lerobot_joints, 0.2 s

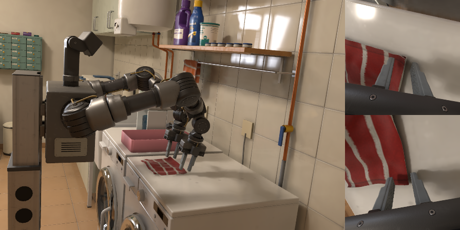R joints 112 9 -127 84 -57 38 -103, 542 -114 878, -22 8 -97, 98 0 -22, 31. L joints 109 3 -122 79 -64 38 77, 540 67 877, -22 -5 -98, 98 1 -22, 31. Torso joints 636. Base. Camera -46 -1429 1375, 35 92 -18, 94 -34 8
{"right_j1.pos": 112.3, "right_j2.pos": 9.1, "right_j3.pos": -127.2, "right_j4.pos": 84.3, "right_j5.pos": -56.7, "right_j6.pos": 38.3, "right_j7.pos": -103.5, "right_grip.pos": 28, "left_j1.pos": 109.4, "left_j2.pos": 3.0, "left_j3.pos": -121.7, "left_j4.pos": 78.6, "left_j5.pos": -63.6, "left_j6.pos": 37.6, "left_j7.pos": 76.5, "left_grip.pos": 28, "t1.pos": 636.3, "forward.pos": 0.0, "left.pos": 0.0, "turn_left.pos": 0.0}

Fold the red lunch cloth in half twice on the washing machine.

{"right_j1.pos": 112.9, "right_j2.pos": 9.6, "right_j3.pos": -126.6, "right_j4.pos": 85.6, "right_j5.pos": -56.5, "right_j6.pos": 37.0, "right_j7.pos": -102.8, "right_grip.pos": 30, "left_j1.pos": 109.7, "left_j2.pos": 3.5, "left_j3.pos": -121.0, "left_j4.pos": 79.4, "left_j5.pos": -63.7, "left_j6.pos": 36.6, "left_j7.pos": 77.0, "left_grip.pos": 30, "t1.pos": 636.4, "forward.pos": 0.0, "left.pos": 0.0, "turn_left.pos": 0.0}
